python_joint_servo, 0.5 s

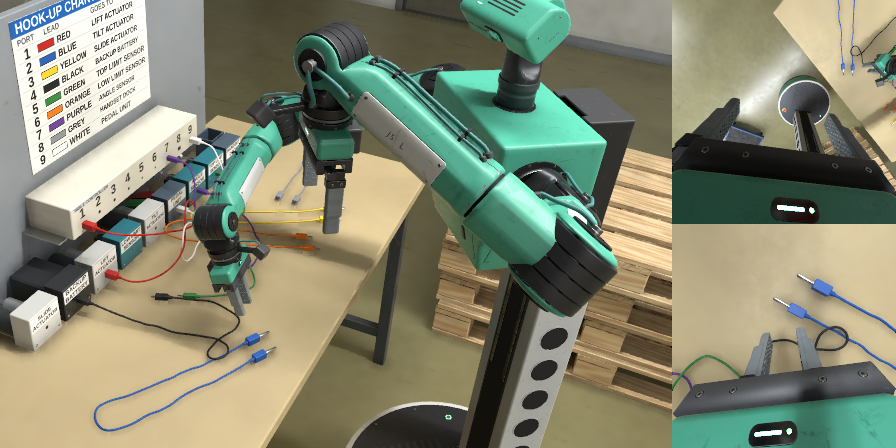R joints 67 30 -87 91 87 -83 -94, 541 -92 881, -26 13 -96, 45 89 0, 32. L joints 131 52 -94 95 119 -115 49, 505 320 1403, 0 0 -100, 0 -100 0, 110. Torso joints 717. Base. Camera 752 1182 1968, -25 -79 -56, -96 25 8
right.servo_j([1.175, 0.523, -1.518, 1.582, 1.519, -1.441, -1.635])
right.gripper.move(0.032)
left.servo_j([2.282, 0.914, -1.635, 1.660, 2.077, -2.013, 0.848])
left.gripper.move(0.110)
torso.move(0.717)
base.move(0.000, 0.000, 0.000)

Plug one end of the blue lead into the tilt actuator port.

right.servo_j([1.206, 0.382, -1.594, 1.484, 1.506, -1.573, -2.190])
left.servo_j([2.281, 0.915, -1.635, 1.662, 2.077, -2.012, 0.849])
torso.move(0.718)
